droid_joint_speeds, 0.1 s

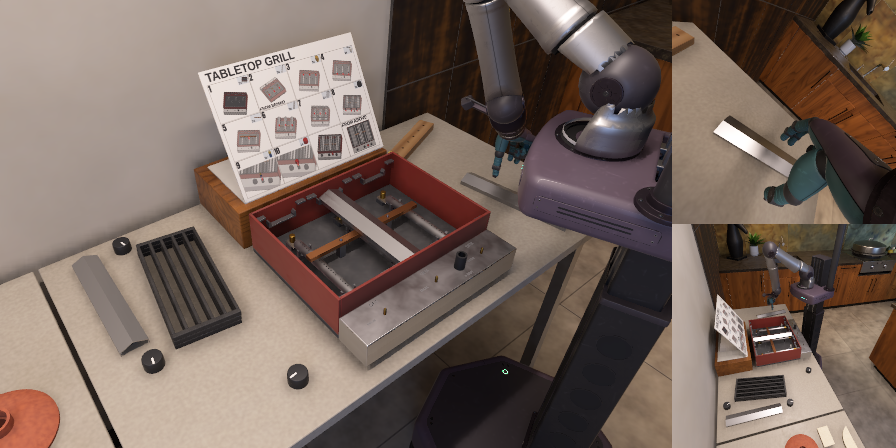R joints 11 58 -21 134 49 -25 34, 240 -244 134, 0 0 -100, -22 -97 0, 74, tips 15 2 124, 24 91 126, 6 91 126, -10 40 66, -22 39 59. Torso joints 869. Base. Camera 57 907 833, 39 -67 -64, -86 -51 1

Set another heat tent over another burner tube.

[0.36, 0.34, 0.09, -0.20, -0.34, -0.21, 0.16, 0.23, 0.000, 0.000, 0.000, 0.000, 0.000, 0.000, 0.000, 0.000, 0.000, 0.000, 0.000, 0.000, 0.000, 0.000, 0.000, 0.000, 0.000, 0.000, 0.00]
